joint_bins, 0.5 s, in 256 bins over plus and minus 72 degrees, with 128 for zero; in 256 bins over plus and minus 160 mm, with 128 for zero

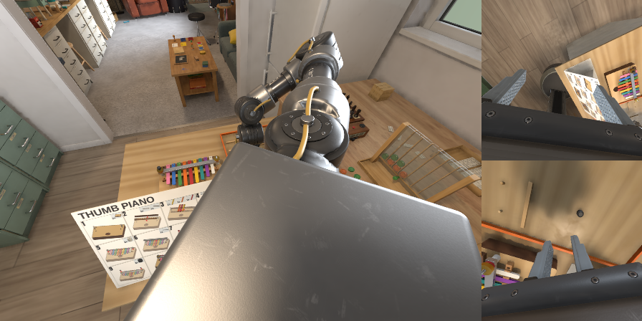R joints 82 89 -121 133 -60 -25 54, 227 -474 879, 0 0 -100, -96 29 0, 30. L joints 127 -11 -143 43 -84 67 129, 624 108 1279, 0 0 -100, 0 -100 0, 110. Torso joints 810. Head -66 52. Camera 81 -69 1499, 25 -56 -79, -91 -41 0

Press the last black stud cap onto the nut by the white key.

112 130 114 122 160 118 100 70 128 128 128 128 128 128 128 255 128 128 128
